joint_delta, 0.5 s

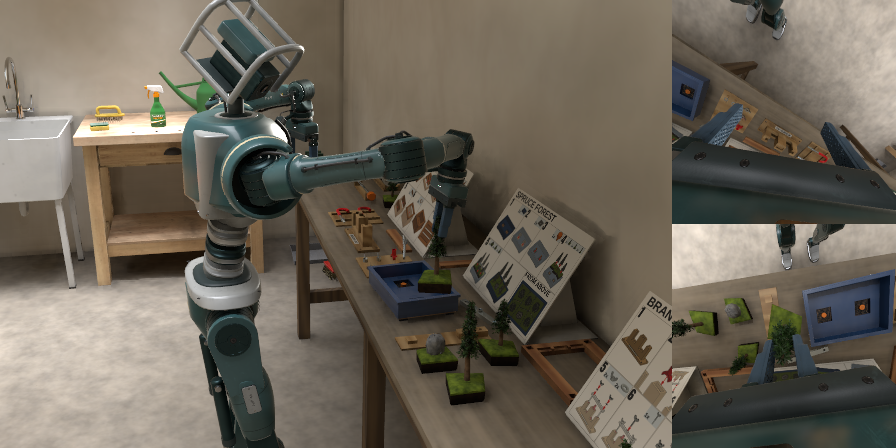R joints 109 40 -109 90 -69 90 -133, 472 -208 270, -16 -1 -99, 0 100 -1, 26. L joints 111 90 -89 138 -73 105 -113, 269 329 315, 0 0 -100, -29 96 0, 110. Torso joints 508. Base. Camera -241 -1736 877, 27 90 -34, 96 -28 0

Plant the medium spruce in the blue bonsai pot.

R420309511336477475342474 L501500501500502501501500 B500500500
